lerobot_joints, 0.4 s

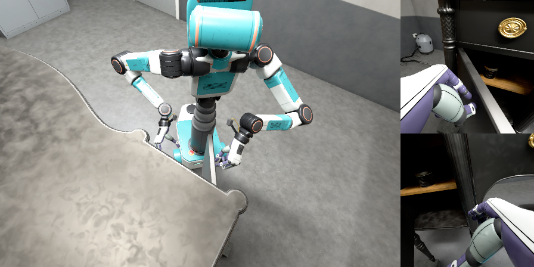R joints -54 41 -11 137 -60 -47 155, 253 -253 642, 64 39 -66, 53 -85 0, 93, tips 15 -10 122, 21 104 119, 4 105 123, -13 105 120, -28 101 99. L joints 55 37 -63 133 -147 66 -90, 436 -64 817, -9 -63 -77, -99 14 0, 0, tips 15 -36 122, 16 -59 121, 6 -36 86, -8 -31 78, -19 -33 71. Torso joints 259. Camera 796 -270 1630, -53 17 -83, 21 98 7
{"right_j1.pos": -54.1, "right_j2.pos": 41.1, "right_j3.pos": -11.2, "right_j4.pos": 136.9, "right_j5.pos": -59.9, "right_j6.pos": -47.0, "right_j7.pos": 154.8, "right_grip.pos": 100, "right_thumb_x.pos": 14.6, "right_thumb_y.pos": -10.4, "right_thumb_z.pos": 122.0, "right_index_x.pos": 21.2, "right_index_y.pos": 103.8, "right_index_z.pos": 118.9, "right_middle_x.pos": 3.6, "right_middle_y.pos": 104.8, "right_middle_z.pos": 123.4, "right_ring_x.pos": -12.9, "right_ring_y.pos": 105.2, "right_ring_z.pos": 119.8, "right_little_x.pos": -28.0, "right_little_y.pos": 101.2, "right_little_z.pos": 98.6, "left_j1.pos": 55.0, "left_j2.pos": 37.0, "left_j3.pos": -63.3, "left_j4.pos": 133.1, "left_j5.pos": -147.3, "left_j6.pos": 66.3, "left_j7.pos": -90.3, "left_grip.pos": 0, "left_thumb_x.pos": 14.9, "left_thumb_y.pos": -36.1, "left_thumb_z.pos": 122.0, "left_index_x.pos": 16.3, "left_index_y.pos": -59.5, "left_index_z.pos": 121.4, "left_middle_x.pos": 6.2, "left_middle_y.pos": -36.0, "left_middle_z.pos": 86.3, "left_ring_x.pos": -8.4, "left_ring_y.pos": -31.2, "left_ring_z.pos": 78.0, "left_little_x.pos": -18.5, "left_little_y.pos": -32.6, "left_little_z.pos": 70.6, "t1.pos": 259.2}

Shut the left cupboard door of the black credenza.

{"right_j1.pos": -61.0, "right_j2.pos": 44.5, "right_j3.pos": -7.5, "right_j4.pos": 134.8, "right_j5.pos": -63.5, "right_j6.pos": -44.1, "right_j7.pos": 160.1, "right_grip.pos": 100, "right_thumb_x.pos": 14.7, "right_thumb_y.pos": -10.4, "right_thumb_z.pos": 122.1, "right_index_x.pos": 21.1, "right_index_y.pos": 104.1, "right_index_z.pos": 119.0, "right_middle_x.pos": 3.6, "right_middle_y.pos": 105.0, "right_middle_z.pos": 123.3, "right_ring_x.pos": -12.8, "right_ring_y.pos": 105.2, "right_ring_z.pos": 119.8, "right_little_x.pos": -27.9, "right_little_y.pos": 101.4, "right_little_z.pos": 98.6, "left_j1.pos": 61.4, "left_j2.pos": 20.2, "left_j3.pos": -75.1, "left_j4.pos": 128.0, "left_j5.pos": -163.5, "left_j6.pos": 82.2, "left_j7.pos": -69.6, "left_grip.pos": 0, "left_thumb_x.pos": 17.2, "left_thumb_y.pos": -50.0, "left_thumb_z.pos": 117.0, "left_index_x.pos": 17.2, "left_index_y.pos": -55.4, "left_index_z.pos": 120.4, "left_middle_x.pos": 6.2, "left_middle_y.pos": -36.0, "left_middle_z.pos": 85.3, "left_ring_x.pos": -8.4, "left_ring_y.pos": -31.2, "left_ring_z.pos": 75.9, "left_little_x.pos": -17.5, "left_little_y.pos": -32.6, "left_little_z.pos": 69.6, "t1.pos": 259.0}
